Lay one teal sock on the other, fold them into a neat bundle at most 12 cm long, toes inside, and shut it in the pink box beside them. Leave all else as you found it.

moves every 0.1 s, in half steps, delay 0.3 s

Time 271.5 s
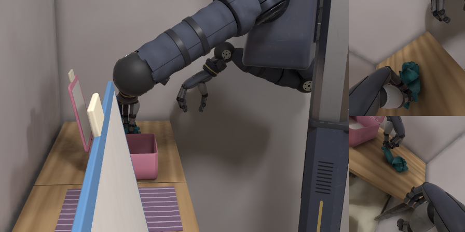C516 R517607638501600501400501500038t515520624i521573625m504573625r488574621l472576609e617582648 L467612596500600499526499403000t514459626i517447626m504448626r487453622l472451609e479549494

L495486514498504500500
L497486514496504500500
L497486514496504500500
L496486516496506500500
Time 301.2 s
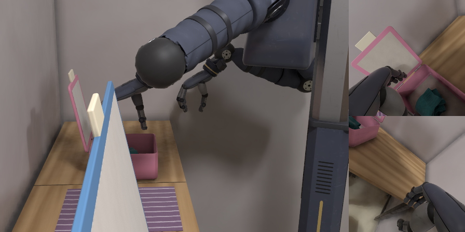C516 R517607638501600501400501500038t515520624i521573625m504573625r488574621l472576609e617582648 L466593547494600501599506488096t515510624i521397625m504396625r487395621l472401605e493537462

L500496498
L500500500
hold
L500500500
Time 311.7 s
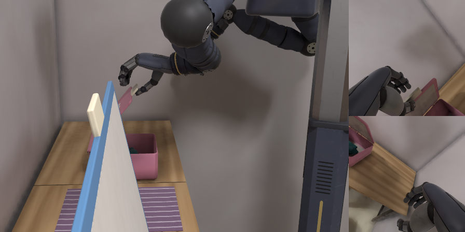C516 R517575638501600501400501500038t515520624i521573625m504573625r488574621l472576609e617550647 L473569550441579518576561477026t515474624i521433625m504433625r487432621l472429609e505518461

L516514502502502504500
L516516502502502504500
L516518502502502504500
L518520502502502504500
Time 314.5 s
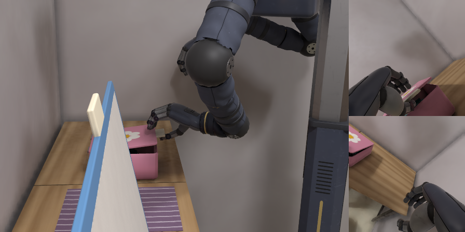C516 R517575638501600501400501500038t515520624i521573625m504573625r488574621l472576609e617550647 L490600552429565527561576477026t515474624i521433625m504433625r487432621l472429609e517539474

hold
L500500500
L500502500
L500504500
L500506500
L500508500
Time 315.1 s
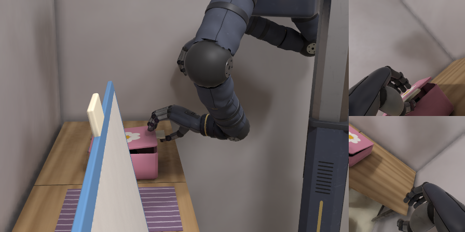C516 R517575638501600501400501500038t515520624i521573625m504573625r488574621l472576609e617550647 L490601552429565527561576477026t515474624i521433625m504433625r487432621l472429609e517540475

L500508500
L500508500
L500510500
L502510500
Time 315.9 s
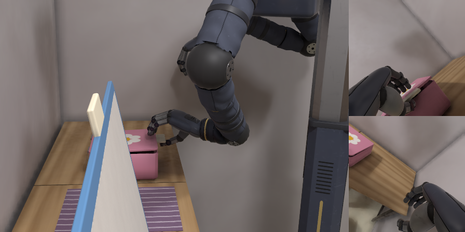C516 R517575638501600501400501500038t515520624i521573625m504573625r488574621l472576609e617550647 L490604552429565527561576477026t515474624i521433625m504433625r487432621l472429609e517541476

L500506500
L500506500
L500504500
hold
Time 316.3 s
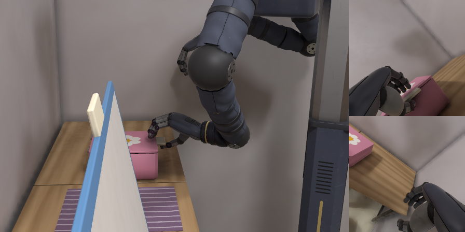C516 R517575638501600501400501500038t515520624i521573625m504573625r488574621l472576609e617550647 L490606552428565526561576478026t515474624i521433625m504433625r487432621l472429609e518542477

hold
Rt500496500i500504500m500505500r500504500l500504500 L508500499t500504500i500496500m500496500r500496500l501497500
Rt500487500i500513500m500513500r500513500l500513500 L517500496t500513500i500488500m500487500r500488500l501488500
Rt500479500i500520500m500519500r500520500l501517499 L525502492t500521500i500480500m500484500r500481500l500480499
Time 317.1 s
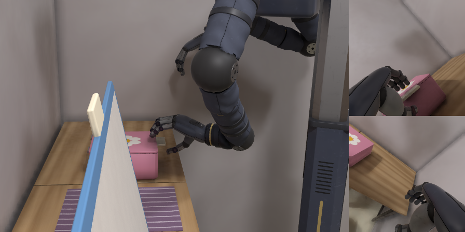C516 R517575638501600501400501500069t515505625i521589626m504588626r488589622l472591608e617550647 L494608551429565526561576478055t515488625i521418626m504420625r487418622l472414609e520543477

Ri500503499 L530500479499502494500r500494499
L529496475497500490500e500486482
L525492474495498485500
L523486474493500485500
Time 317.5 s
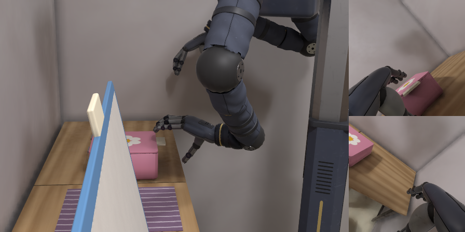C516 R517575638501600501400501500096t515488623i521604625m504606626r488606622l473601604e617550647 L501607548431567526563574476096t515511623i521396625m504394626r487397622l472396603e522542475

L523484474493500485500
L521480472495500485500
L519478472495500485500
L519478474495500485500
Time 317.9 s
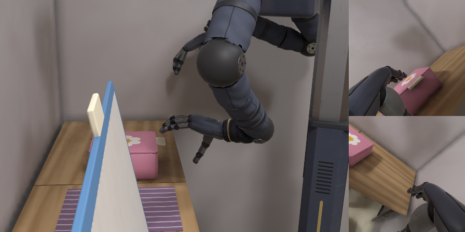C516 R517575638501600501400501500096t515488623i521606624m504606626r487607622l473602604e617550647 L506606542438575523570566474096t515512623i521396625m504394626r487394622l472396602e522538470

L517478476495500487500
L512478477495500489500
L510478479497500490500
L510480481497500492500
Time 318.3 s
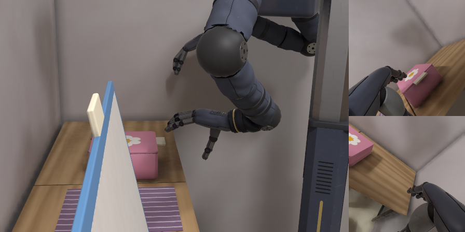C516 R517575638501600501400501500096t515488623i521606624m504606626r487607622l473602604e617550647 L511601536446582520577558472096t515512623i521396625m504394626r487394622l472396602e522532463

L508484485497500494500
L503492492498500496500
Rl499502499 L500498496
hold
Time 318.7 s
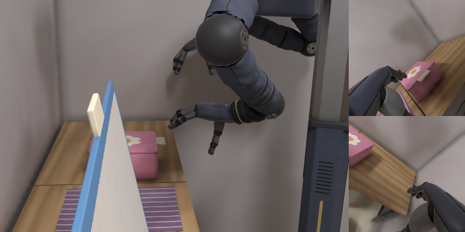C516 R517575638501600501400501500096t515488623i521606624m504606626r487607622l473602603e617550647 L513597532452586517581551470096t515512623i521396625m504394626r487394621l472396602e521526458

hold
hold
hold
hold
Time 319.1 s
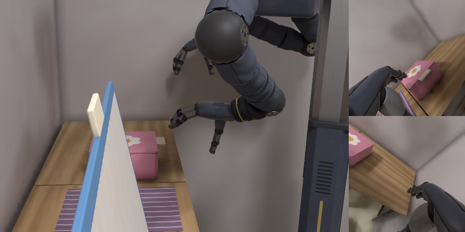C516 R517575638501600501400501500096t515488623i521606624m504606626r487607622l472604603e617550647 L513597531453587517581550470096t515512623i521396625m504394626r487394621l472396602e521524457

hold
hold
hold
hold
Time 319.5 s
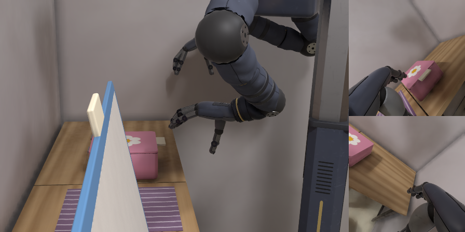C516 R517575638501600501400501500096t515488623i521606624m504606626r487607622l472604602e617550647 L513597531453587517581550470096t515512623i521396625m504394626r487394621l472396602e521524457

hold
hold
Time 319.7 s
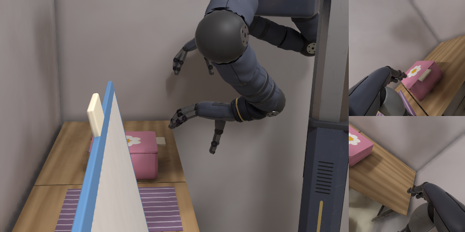C516 R517575638501600501400501500096t515488623i521606624m504606626r487607622l472604602e617550647 L513597531453587517581550470096t515512623i521396625m504394626r487394621l472396602e521524457

hold
hold
hold
hold
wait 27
done
